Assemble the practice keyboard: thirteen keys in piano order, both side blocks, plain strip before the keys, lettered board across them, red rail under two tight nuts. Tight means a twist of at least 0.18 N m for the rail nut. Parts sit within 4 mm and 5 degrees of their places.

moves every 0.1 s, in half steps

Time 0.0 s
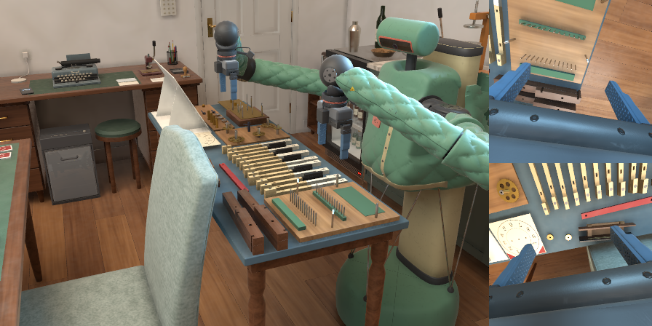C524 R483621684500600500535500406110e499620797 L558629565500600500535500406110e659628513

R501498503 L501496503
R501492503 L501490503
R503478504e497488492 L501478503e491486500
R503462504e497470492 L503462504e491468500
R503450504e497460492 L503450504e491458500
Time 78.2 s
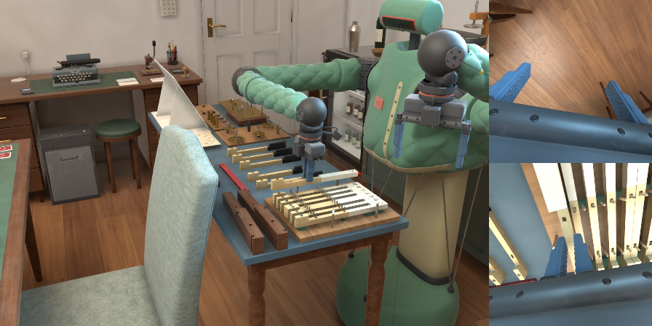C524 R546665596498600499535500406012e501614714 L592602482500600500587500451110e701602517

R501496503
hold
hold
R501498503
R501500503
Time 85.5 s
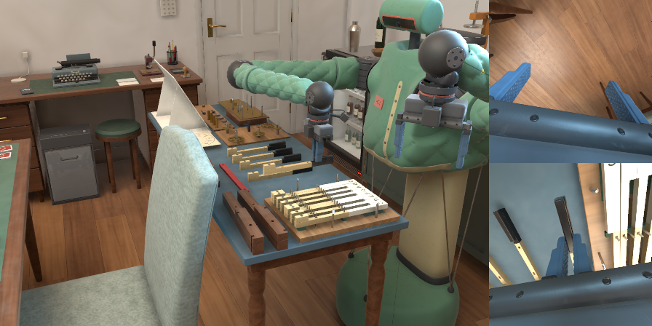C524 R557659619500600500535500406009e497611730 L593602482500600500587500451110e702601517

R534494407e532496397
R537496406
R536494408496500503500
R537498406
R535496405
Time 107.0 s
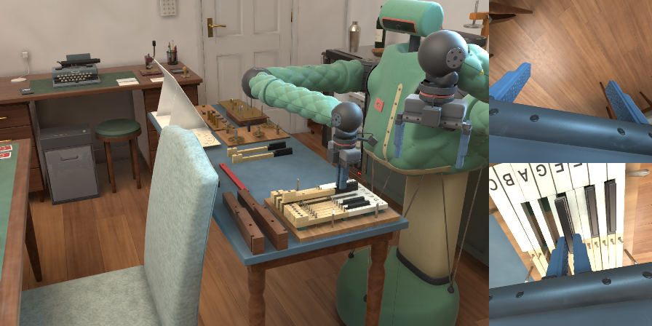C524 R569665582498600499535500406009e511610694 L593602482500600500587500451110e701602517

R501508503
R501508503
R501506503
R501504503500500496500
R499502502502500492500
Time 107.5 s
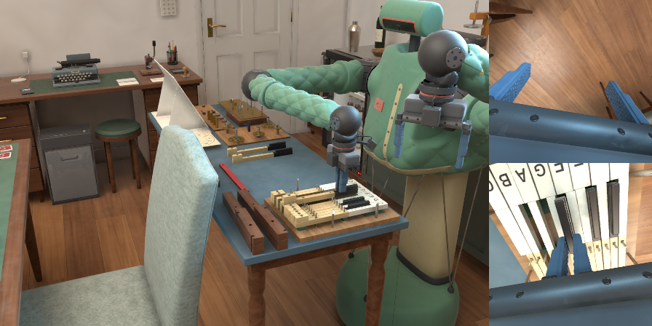C524 R569668582500600500535500406009e510612694 L593602482500600500587500451110e701602517

R499502502504500493500
R501506503503500495500
R501508503
R501508503
R501506503
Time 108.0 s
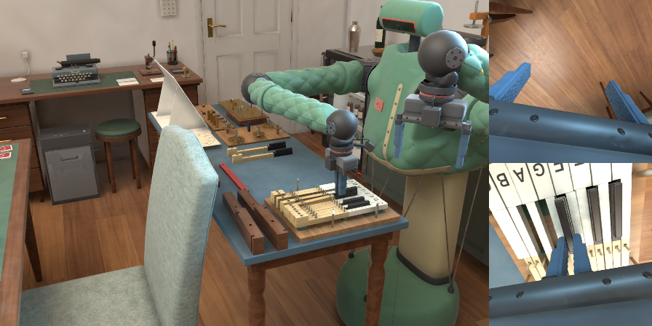C524 R569670582504600502535500406009e510616695 L593602482500600500587500451110e701603517

R501506503499500502500
R501508503498500504500
R501508503497500505500
R501506503497500505500
R503504504
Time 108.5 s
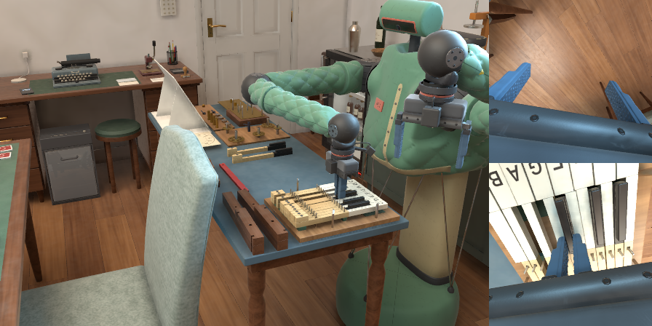C524 R569673582500600500535500406009e510616694 L593602482500600500587500451110e701603517

hold
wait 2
R501496503500500500514
R501496503500500500506
hold
hold
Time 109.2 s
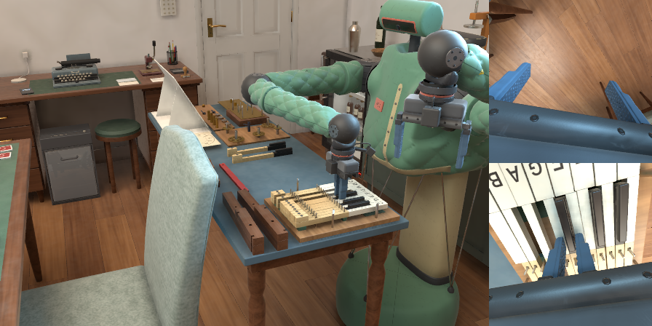C524 R569673583500600500535500406015e510616694 L593602482500600500587500451110e701602517

R501490503
R502478501
R497466514
R489458535
R478460561500500500508
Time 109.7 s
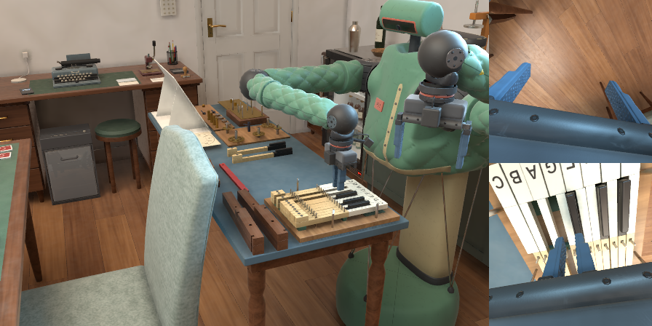C524 R568666587500600500535500406015e509613698 L593602482500600500587500451110e701603517

R470472586
R464484601
R465492603
R465496603
R464498601
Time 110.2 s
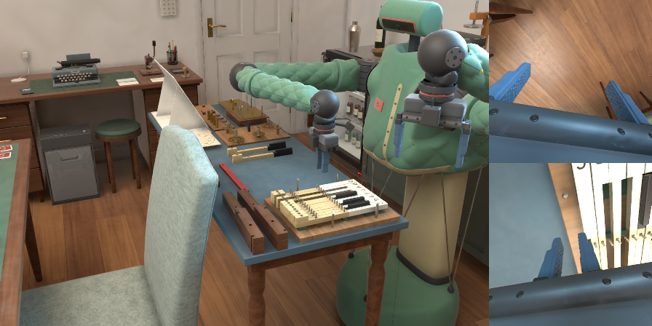C524 R558664614500600500536500407023e499611722 L593602482500600500587500451110e701603517

R463498603
R463498603
R465498603e482500601
R465498603e488504599
R464498601e491506605
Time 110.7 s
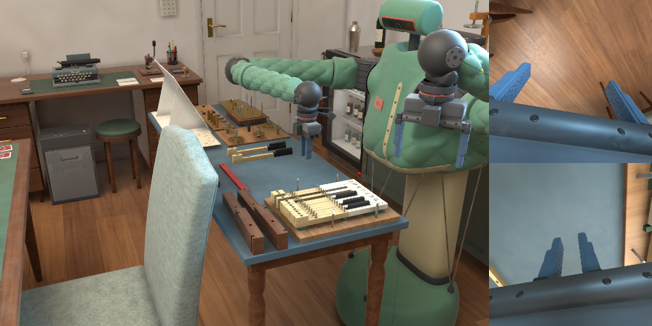C524 R548664642500600500536500407023e493612752 L593602482500600500587500451110e701602517

R463498603 Le491490500
R463498603
R466494602
R464498605
R464498601
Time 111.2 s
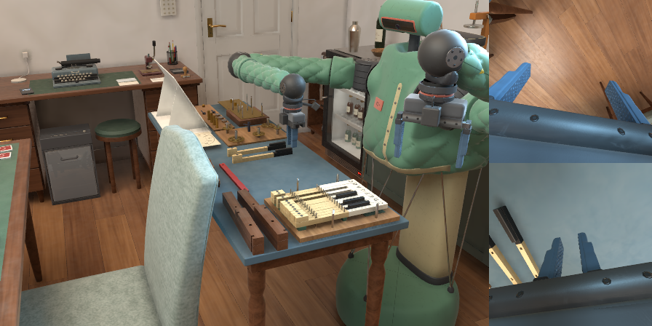C524 R539664670500600500536500407023e495613785 L593602482500600500587500451110e701602517

R463502603
R464506601e529512614
R468516594e533510602
R472532580
R481540555
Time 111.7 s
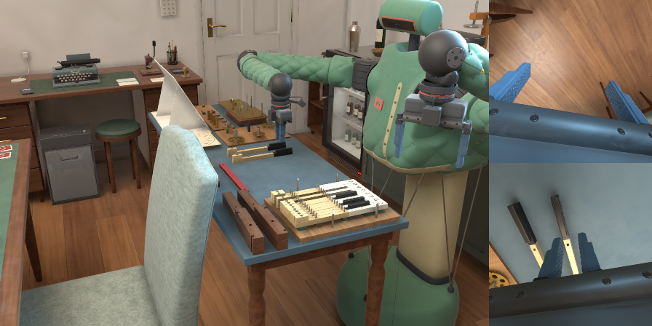C524 R530669694500600500536500407023e504617816 L593602482500600500587500451110e702602517

R491534527
R498524508
hold
hold
hold
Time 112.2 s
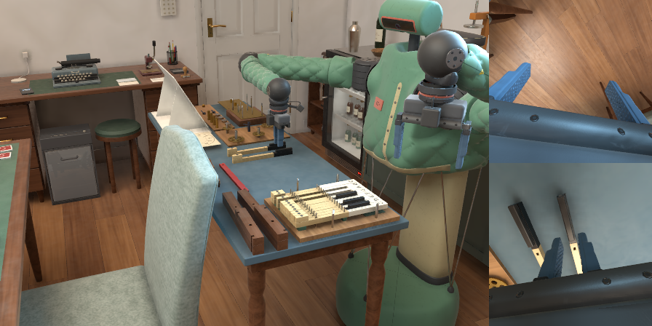C524 R529674695500600500535500407023e506620819 L593602482500600500587500451110e701602517

R503506504
R501514503
R501522503
R501526503
R502522501
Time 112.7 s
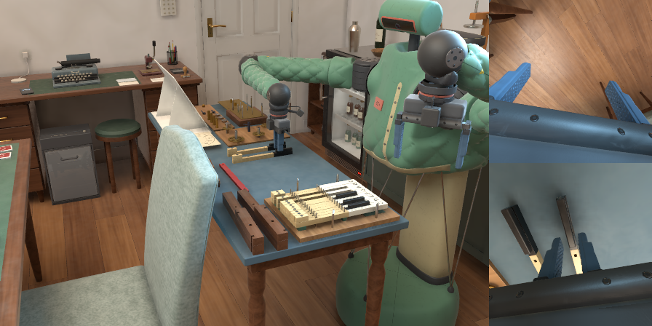C524 R529679696500600500535500407023e506623819 L592602482500600500587500451110e701602517

R502514501
R501506503
R501502503
hold
R501498503500500500477
hold
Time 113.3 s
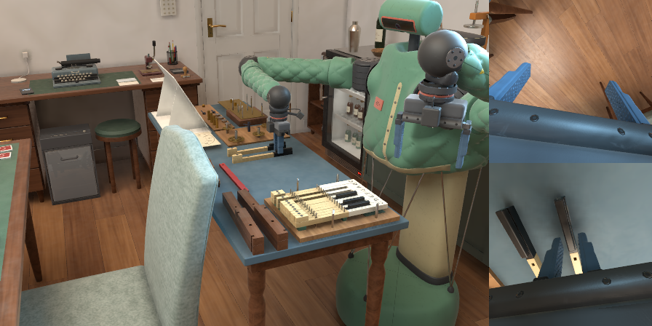C524 R529681696500600500535500407023e506625819 L593602482500600500587500451110e701602517

hold
hold
hold
hold
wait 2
R502484501
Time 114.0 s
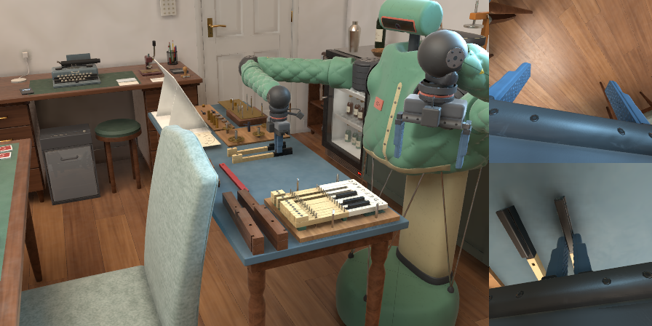C524 R529681696500600500535500407009e506625819 L593602482500600500587500451110e701602517

R503468499
R505444491e493470483 Le494494499
R507426481e487460469
R516422459499500502500e477458443
R525432438
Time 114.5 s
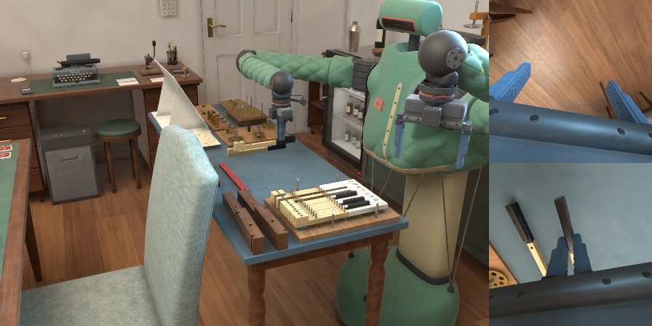C524 R532664688500600500536500407009e503616813 L593602482500600500587500451110e701602517

R530448419
R536472408
R537486405e471486377
R537494405
R537496405
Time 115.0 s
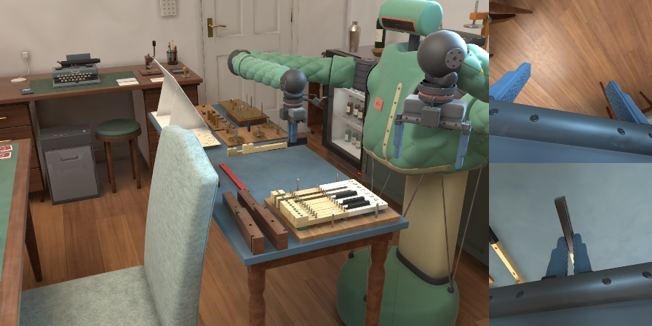C524 R541659663500600501535501406009e495610783 L592602482500600500587500451110e701602517

R538498403497500501500
R538498403e496498377
R538498403e501496379
R537496406498500504500e506494386
R537498405e512496385
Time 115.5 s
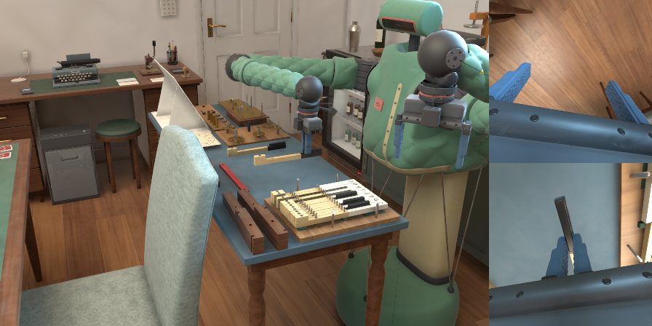C524 R550659636498600500535501406009e494608751 L593602482500600500587500451110e701602517

R538496403
R537496402
R536498404497500501500
R537498405
R537498405
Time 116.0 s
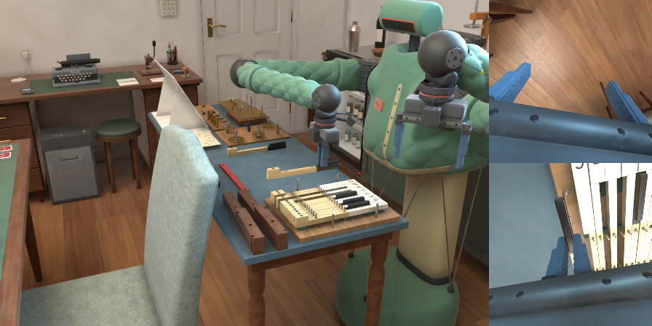C524 R560659608498600500535500406009e499607722 L593602482500600500587500451110e701602517

R537500405
R532508415
R528514431
R517518457
R506518483
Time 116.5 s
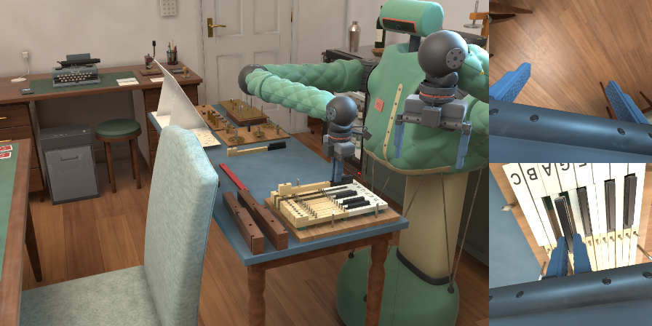C524 R567663589498600500535500406009e507609701 L593602482500600500587500451110e701602517

R501510498497500501500
hold
hold
hold
hold
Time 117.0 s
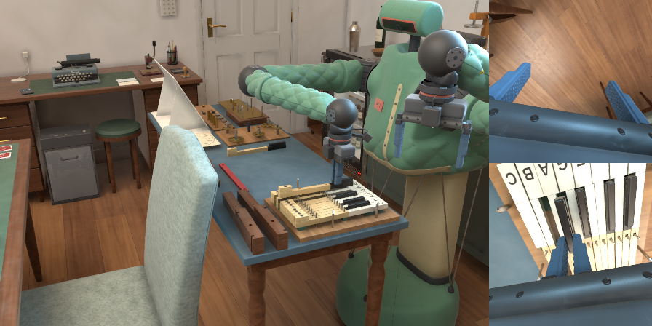C524 R567664589498600499535500406009e507610700 L593602482500600500587500451110e701602517

R501498503
R501502503
R503504504
R503506504
R501508503
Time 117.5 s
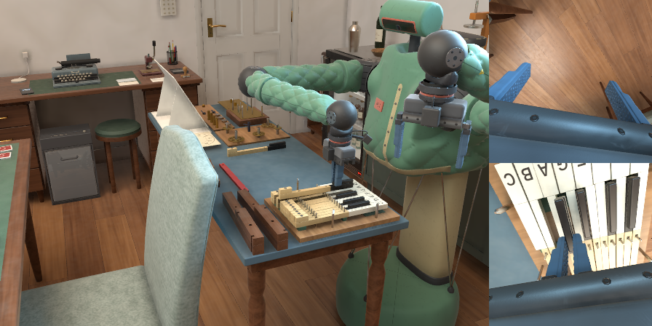C524 R567666589498600499535500406009e507611700 L593602482500600500587500451110e701602517

R499508502
R499504502502500496500
R501502503504500493500
R501504503504500493500
R499504502
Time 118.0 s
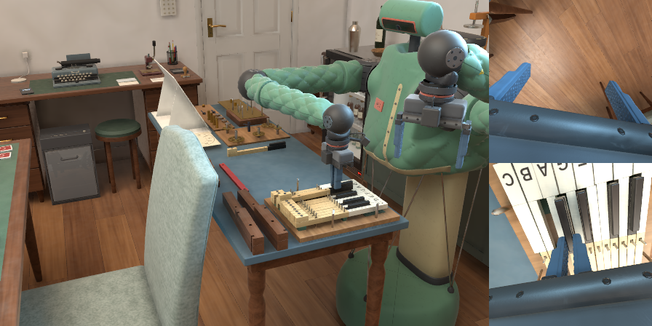C524 R567668589502600501535500407009e507614700 L593602482500600500587500451110e701602517

R499506502499500497500
R501506503
R501508503500500500500
R501508503
R501508503499500502500
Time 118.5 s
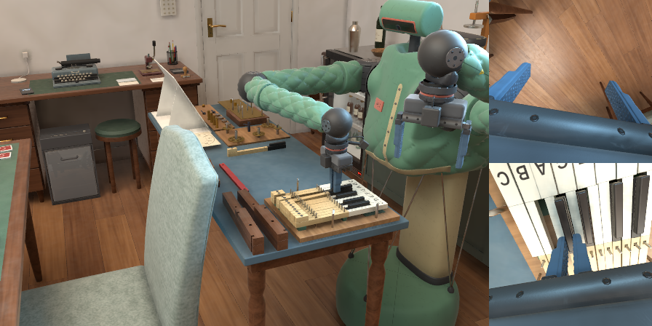C524 R567671589503600501536500407009e507616701 L593602482500600500587500451110e701602517

R501506503498500504500
R503506504497500505500
R504506502
R502502501498500504500
hold
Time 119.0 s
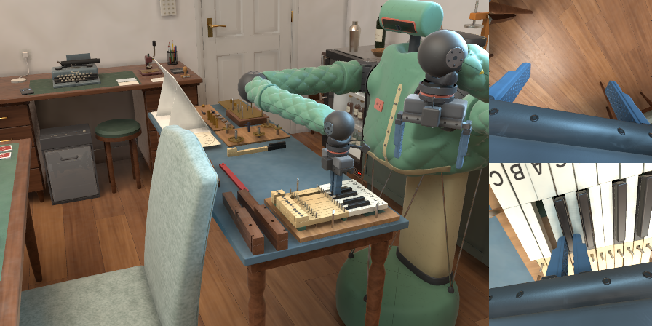C524 R567673589500600500535500406009e507616700 L593602482500600500587500451110e701602517

hold
R503498504500500500514
R503498504500500500506
hold
hold
R501494503
